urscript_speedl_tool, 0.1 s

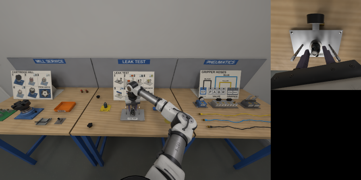R -22 556 525, -1 100 1, 98 1 21, 42. Base. Head 0 34. Camera 620, 0 57 82, 100 0 0

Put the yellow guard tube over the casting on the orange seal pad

speedl(in_tool([-0.006, 0.004, -0.183, 0.00, 0.00, 0.00]), a=5)
rq_move(64)
set_base([0.000, 0.000, 0.00])
set_head([0.00, 0.00])
